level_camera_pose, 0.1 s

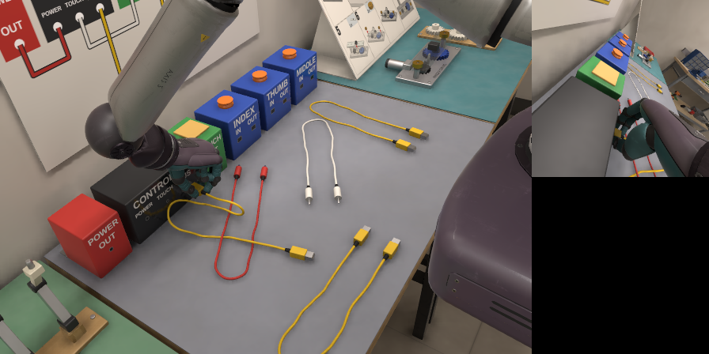R -164 547 637, 1 100 6, 68 -5 73, 8, tips 14 35 124, 24 59 125, 5 57 125, -10 43 56, -22 41 51. Base. Camera 1394, -5 64 77, 100 8 0
R459637409501600506568495573008t500500500i500500500m500500500r500500500l500500500 B500500500

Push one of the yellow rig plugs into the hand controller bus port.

R456636411499600506568496573000t503515495i498491497m501492497r500499500
